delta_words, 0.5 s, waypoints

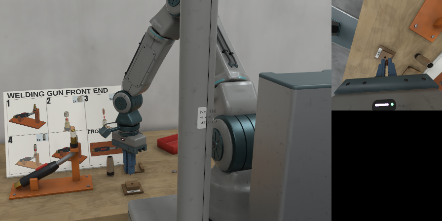R -110 503 1057, 0 100 0, -73 0 68, 7. Base. Camera 1373, 0 28 96, 100 -1 0

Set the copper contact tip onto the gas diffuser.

R left 115 up 118 away 15 ccw 23 close 7
